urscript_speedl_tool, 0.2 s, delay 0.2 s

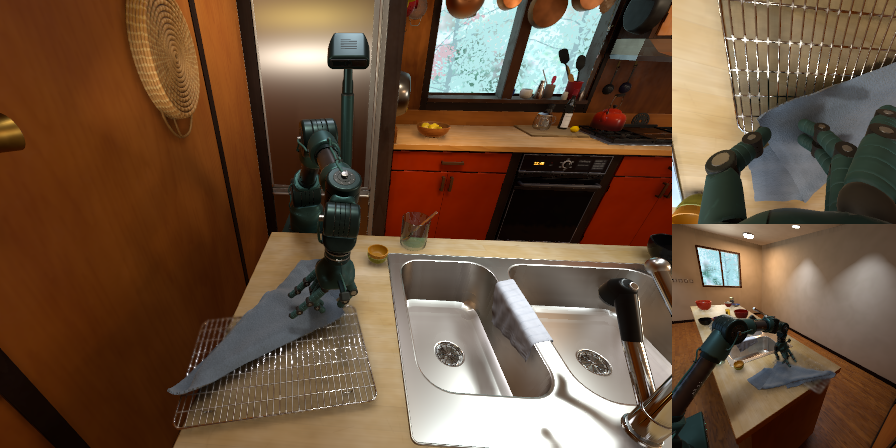R -10 570 549, -9 100 0, -97 -9 -21, 32, tips 0 -25 145, 35 102 130, 12 25 147, -12 25 147, -35 99 133. Camera 1552, 0 52 85, 100 0 0

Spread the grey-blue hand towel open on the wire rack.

speedl(in_tool([-0.002, 0.007, 0.006, 0.08, 0.03, -0.19]), a=5)
rq_move(181)
set_thumb([0.000, 0.000, 0.000])
set_index([0.000, 0.000, 0.000])
set_middle([0.000, 0.000, 0.000])
set_ring([0.000, -0.007, 0.000])
set_little([0.000, 0.000, 0.000])
